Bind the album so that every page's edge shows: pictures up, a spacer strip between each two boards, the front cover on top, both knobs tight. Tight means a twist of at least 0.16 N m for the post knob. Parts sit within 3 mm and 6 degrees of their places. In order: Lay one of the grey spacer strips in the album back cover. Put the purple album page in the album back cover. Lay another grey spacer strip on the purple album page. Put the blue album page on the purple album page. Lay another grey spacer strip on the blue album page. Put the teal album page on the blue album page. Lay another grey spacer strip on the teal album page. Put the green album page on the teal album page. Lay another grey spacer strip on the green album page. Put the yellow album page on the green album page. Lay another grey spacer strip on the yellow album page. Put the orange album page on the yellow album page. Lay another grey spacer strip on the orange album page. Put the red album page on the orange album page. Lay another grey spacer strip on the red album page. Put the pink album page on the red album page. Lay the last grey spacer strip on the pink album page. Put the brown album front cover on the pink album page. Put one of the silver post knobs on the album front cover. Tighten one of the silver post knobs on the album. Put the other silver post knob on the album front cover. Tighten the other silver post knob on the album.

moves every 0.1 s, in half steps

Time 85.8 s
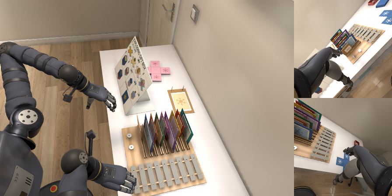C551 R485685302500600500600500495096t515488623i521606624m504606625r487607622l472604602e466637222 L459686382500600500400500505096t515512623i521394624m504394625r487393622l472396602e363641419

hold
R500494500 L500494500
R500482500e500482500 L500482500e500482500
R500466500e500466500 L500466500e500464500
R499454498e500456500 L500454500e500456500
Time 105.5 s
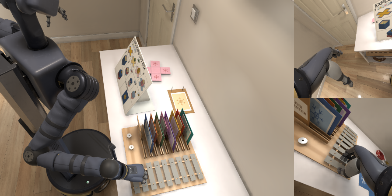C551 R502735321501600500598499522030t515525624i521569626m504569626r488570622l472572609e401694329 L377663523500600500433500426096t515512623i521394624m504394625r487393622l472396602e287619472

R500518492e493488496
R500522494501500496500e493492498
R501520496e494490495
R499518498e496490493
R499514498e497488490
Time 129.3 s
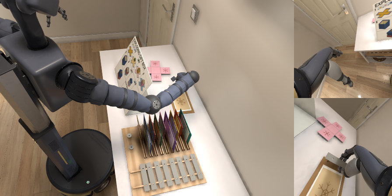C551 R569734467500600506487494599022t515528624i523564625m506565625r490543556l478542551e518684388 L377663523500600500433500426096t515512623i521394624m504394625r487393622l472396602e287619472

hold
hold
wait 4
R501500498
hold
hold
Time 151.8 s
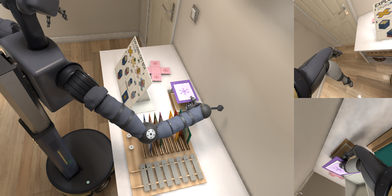C551 R583722430489514598506599487000t514541624i523553626m506554625r490543556l478541551e513687351 L377663523500600500433500426096t515512623i521394624m504394625r487393622l472396602e287619472

R498510499499500504500
R498518501498498509500
R499524502498498509500
R499524502498498509500t508537480m499483491
R498524501498498507500
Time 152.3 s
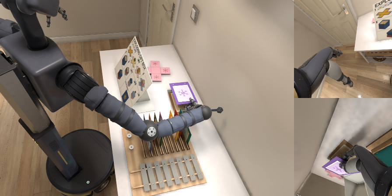C551 R582727430487514598499599486000t514541624i523553626m506554625r490543556l478541551e514687355 L377663523500600500433500426096t515512623i521394624m504394625r487393622l472396602e287619472

R500518500
R498516501
R498512501
R498508501
R500504500
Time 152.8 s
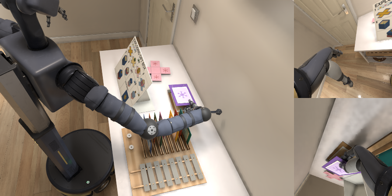C551 R582731430486515598498599485000t514541624i523553626m504554625r490543556l478541551e514688357 L377663523500600500433500426096t515512623i521394624m504394625r487393622l472396602e287619472

R500502500501500502500
hold
hold
hold
R502500499499500498500
R502502499501500498500
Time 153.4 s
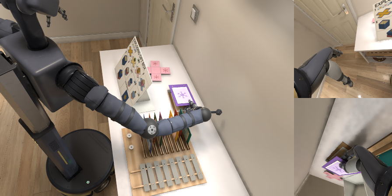C551 R582732430486515598498599485000t514541624i523553626m504554625r490543556l478541551e514688357 L377663523500600500433500426096t515512623i521394624m504394625r487393622l472396602e287619472

R502502499501500498500
R500502500501498498500
R499502498
hold
R500500500
hold
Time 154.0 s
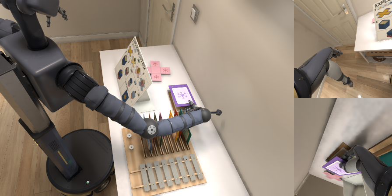C551 R582732430485514598500599486000t514541624i523553626m504554625r490543556l478541551e514688358 L377663523500600500433500426096t515512623i521394624m504394625r487393622l472396602e287619472

hold
R500500500
R502502499
hold
R500504500
R500506500
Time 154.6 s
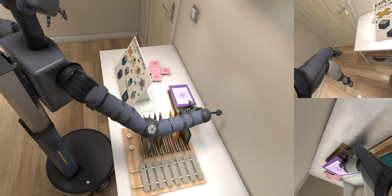C551 R582733430485514598500599486000t514541624i523553626m504554625r490543556l478541551e514688358 L377663523500600500433500426096t515512623i521394624m504394625r487393622l472396602e287619472

R500508500
R500506500
R500504500
R499504498
hold
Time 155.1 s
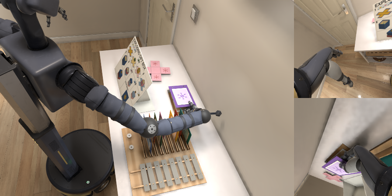C551 R582734429485514598500599486000t514541624i523553626m504554625r490543556l478541551e514689359 L377663523500600500433500426096t515512623i521394624m504394625r487393622l472396602e287619472

hold
R500500500
hold
hold
R500500500498500499500
R501500502496500499500t507537480m500484491
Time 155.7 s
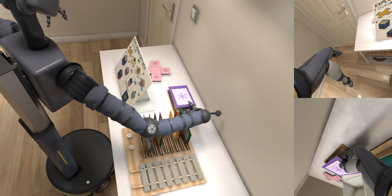C551 R582735429485515598500599485000t514541624i523553626m505554625r490543556l478541551e514689359 L377663523500600500433500426096t515512623i521394624m504394625r487393622l472396602e287619472

R499502502494500500500
R499502504493500498500
R499504502491500498500
R499504502491500498500
R501502502491500498500m496483490
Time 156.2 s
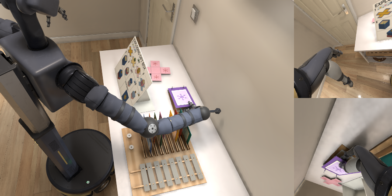C551 R582736430485522596501597478000t515541625i523553626m509554625r490543556l478541551e514688359 L377663523500600500433500426096t515512623i521394624m504394625r487393622l472396602e287619472

R501500502491500498500
R501502502494500500500
R499502502496500499500
hold
hold
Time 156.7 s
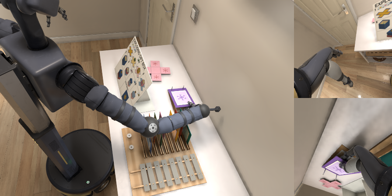C551 R582736431486527595502596473000t515541624i523553626m506554625r490543556l478541551e515688359 L377663523500600500433500426096t515512623i521394624m504394625r487393622l472396602e287619472

Rt505529486i497484493m499487493
Rt502510497i499495498m500495498
R500500500t500499500i499501500m501501500
Rt500498500i498503500m501502500
Rt500498500i500503500m500503500
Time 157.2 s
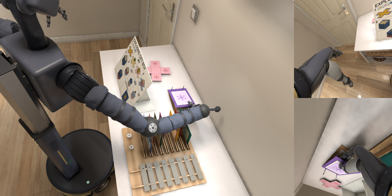C551 R582736431486527595502596473003t515538625i524555626m506556626r490543556l478541551e515688359 L377663523500600500433500426096t515512623i521394624m504394625r487393622l472396602e287619472

Rt500497500i500504500m500504500
Rt500493499i499507500m500507500r500498503l500500503
Ri500505500m501506500r500499503l500499503
Rt500496500r500498507l501498506
Rt500499500r500500504l500499504
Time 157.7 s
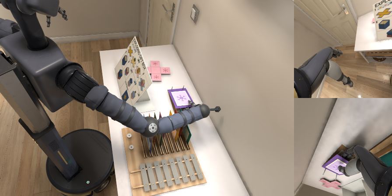C551 R582736431486527595502596473017t515531624i524562626m506563626r490541561l479540556e515688359 L377663523500600500433500426096t515512623i521394624m504394625r487393622l472396602e287619472

Rm500499499r500500504l500500503
Rm500498500r500500502l500500502
Rr500500502
R500500500498500501500
R499502498494500500500r500499501l500500501
R499506496489500499500r500499501
